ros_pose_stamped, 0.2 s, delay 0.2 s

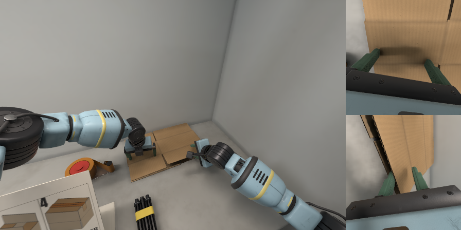R 636 -109 842, 68 29 -67, 62 26 74, 41. L 621 150 823, 18 0 -98, 17 -99 3, 110. Base. Head 0 34. Camera 185 0 1364, 83 0 -56, 0 -100 0
right_pose: {position: {x: 0.6355, y: -0.1094, z: 0.8421}, orientation: {x: 0.507, y: 0.760, z: 0.338, w: 0.225}}
right_gripper: {position: 0.0411}
left_pose: {position: {x: 0.6208, y: 0.1498, z: 0.8233}, orientation: {x: 0.992, y: 0.085, z: 0.092, w: 0.009}}
left_gripper: {position: 0.1100}
base: {forward: 0.0000, left: 0.0000, turn_left: 0.000}
head: {pan: -0.001, tilt: 0.599}

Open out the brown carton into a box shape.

right_pose: {position: {x: 0.6433, y: -0.1067, z: 0.8475}, orientation: {x: 0.495, y: 0.742, z: 0.375, w: 0.253}}
right_gripper: {position: 0.0402}
left_pose: {position: {x: 0.6193, y: 0.1496, z: 0.8170}, orientation: {x: 0.993, y: 0.079, z: 0.089, w: 0.010}}
head: {pan: -0.002, tilt: 0.600}
